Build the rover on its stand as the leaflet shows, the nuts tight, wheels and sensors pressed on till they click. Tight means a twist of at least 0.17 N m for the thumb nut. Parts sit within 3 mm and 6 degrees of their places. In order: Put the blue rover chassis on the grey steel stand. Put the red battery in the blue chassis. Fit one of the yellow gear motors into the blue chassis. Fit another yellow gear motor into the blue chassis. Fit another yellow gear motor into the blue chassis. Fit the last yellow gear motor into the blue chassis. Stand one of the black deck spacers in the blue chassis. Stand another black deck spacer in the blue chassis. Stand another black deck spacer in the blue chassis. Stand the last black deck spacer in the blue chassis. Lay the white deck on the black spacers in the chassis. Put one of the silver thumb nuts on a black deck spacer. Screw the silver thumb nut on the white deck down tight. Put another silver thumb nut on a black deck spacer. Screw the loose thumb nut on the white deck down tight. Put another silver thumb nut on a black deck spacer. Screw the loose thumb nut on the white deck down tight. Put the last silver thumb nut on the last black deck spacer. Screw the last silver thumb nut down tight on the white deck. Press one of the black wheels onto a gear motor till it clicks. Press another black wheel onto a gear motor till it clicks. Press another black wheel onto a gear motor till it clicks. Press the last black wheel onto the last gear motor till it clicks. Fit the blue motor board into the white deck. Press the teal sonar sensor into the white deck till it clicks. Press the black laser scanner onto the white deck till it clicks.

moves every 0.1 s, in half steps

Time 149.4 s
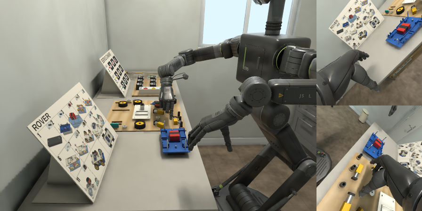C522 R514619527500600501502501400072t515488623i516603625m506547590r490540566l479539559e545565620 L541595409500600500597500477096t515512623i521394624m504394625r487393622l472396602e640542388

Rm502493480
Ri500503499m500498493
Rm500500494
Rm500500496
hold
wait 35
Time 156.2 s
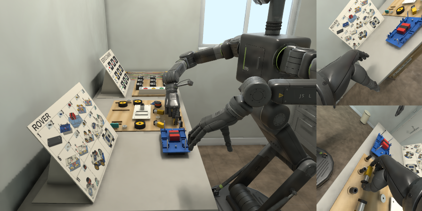C522 R521627526501600500504500400038t515511624i515585625m506544574r490540566l478539560e547569621 L541595409500600500597500477096t515512623i521394624m504394625r487393622l472396602e640542388

Rm500500497r500500497l501500497
R500492503t500510499i501490499m500500497r500500497
R500478503m500500497r500500497l501500498
R501472502m500500497r500500497l500500498
Ri500490500m500500497r500500497l500500498
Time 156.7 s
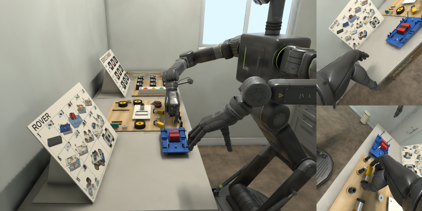C522 R521624526500600500504500400037t515511624i516584625m506544569r490540561l479539555e547568621 L541595409500600500597500477096t515512623i521394624m504394625r487393622l472396602e640542388

hold
R500498503m500500497r500501497l500501498
hold
Rm500500497l500501498
Li499500500m500507500r500502500
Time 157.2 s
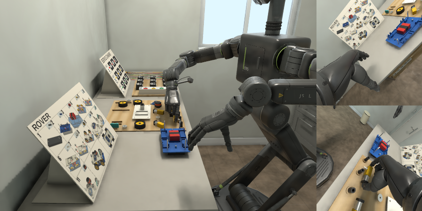C522 R521624526501600500504500400037t515512624i515584626m506544565r490541557l479540553e547567622 L541595409500600500597500477096t515512623i521394624m504394625r487393622l472396602e640542388

Rm500501498r499501499l500501499 Li497500500m500533494r500520501l501508504
Li495500500m501555473r501552487l503537506
Lm502550457r502562457l507561486
Rr500502499 Li497500500m502526461r502540448l506552460
Lm501508479r502513462l504525456
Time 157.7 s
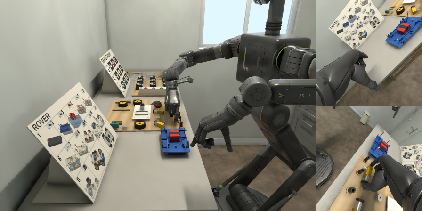C522 R521624526501600500504500400037t515512624i515584626m506545562r490542556l478542551e547567622 L541595409500600500597500477072t515512623i516396624m506455585r489460582l478458589e640542388

Lr501501488l500503475
Lm500501495r500500498l500500492
R501496502500502500500 L499496506499498498500t500498501i500507502m500500496r500500497l500500495
R499476496503516488500 L491492525495484486500t500492501i500512501
R495456491506532475500 L478484547489466473500t500488501i500515501
